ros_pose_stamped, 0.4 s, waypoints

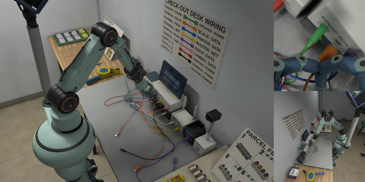R 553 107 100, 45 -10 -89, 23 -95 22, 0, tips 0 -8 133, 7 3 130, -6 6 134. Base. Camera -78 -919 1112, 36 68 -63, 88 -47 0
pose: {position: {x: 0.5526, y: 0.1067, z: 0.1002}, orientation: {x: 0.961, y: 0.138, z: 0.224, w: 0.083}}
gripper: {position: 0.0003}
thumb: {thumb_x: 0.0000, thumb_y: -0.0082, thumb_z: 0.1326}
index: {index_x: 0.0070, index_y: 0.0034, index_z: 0.1301}
middle: {middle_x: -0.0061, middle_y: 0.0060, middle_z: 0.1335}
base: {forward: 0.0000, left: 0.0000, turn_left: 0.000}

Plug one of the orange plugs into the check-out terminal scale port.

pose: {position: {x: 0.5620, y: 0.1064, z: 0.0997}, orientation: {x: 0.961, y: 0.137, z: 0.224, w: 0.083}}
gripper: {position: 0.0000}
thumb: {thumb_x: 0.0000, thumb_y: -0.0027, thumb_z: 0.1288}
index: {index_x: 0.0043, index_y: 0.0027, index_z: 0.1286}
middle: {middle_x: 0.0013, middle_y: -0.0008, middle_z: 0.1272}
